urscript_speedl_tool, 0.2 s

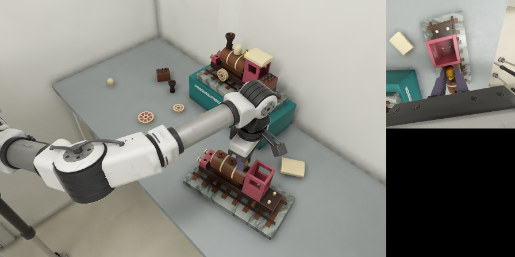R 135 654 473, 0 100 0, -60 0 -80, 21. Base. Camera 813, 0 74 67, 100 0 0

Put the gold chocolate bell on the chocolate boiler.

speedl(in_tool([0.005, -0.003, 0.033, 0.00, 0.00, 0.00]), a=5)
rq_move(226)
set_base([0.000, 0.000, 0.00])
